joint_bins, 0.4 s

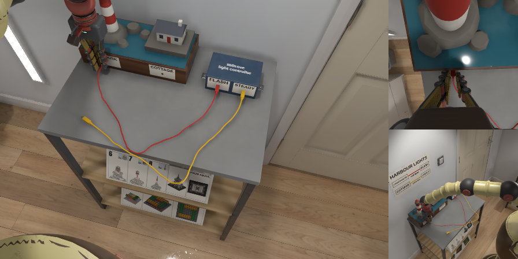R joints -40 68 21 43 0 48 20, 623 499 48, -1 0 -100, 34 -94 0, 13. Torso joints 419. Base. Camera 196 -127 789, 45 26 -85, 55 -83 3

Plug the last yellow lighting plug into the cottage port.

128 127 128 129 128 128 128 46 128 128 128 128
